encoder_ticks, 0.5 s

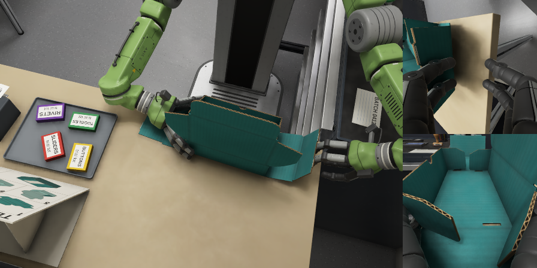R joints 11 3 43 27 110 -111 16, 530 -37 24, 8 96 -26, 100 -7 5, 126, tips 18 -86 139, 18 84 141, -18 81 143, -18 -83 141. L joints 28 25 34 31 92 -143 -58, 547 291 40, -5 -65 -76, 5 76 -65, 42, tips 18 29 147, 18 -29 147, -18 -29 146, -18 29 146. Torso joints 706. Base. Camera 965 71 841, -45 -11 -88, -27 96 2
2171,2079,2541,2359,3298,782,2227,126,18,-86,139,18,84,141,-18,81,143,-18,-83,141,2368,2334,2439,2403,3099,416,1384,42,18,29,147,18,-29,147,-18,-29,146,-18,29,146,706,0,0,2048

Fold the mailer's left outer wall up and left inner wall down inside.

2170,2086,2534,2356,3298,784,2218,126,18,-84,140,18,82,143,-18,81,143,-18,-80,143,2359,2347,2419,2315,3247,426,1376,42,18,29,147,18,-29,147,-18,-29,146,-18,29,146,706,0,0,2048
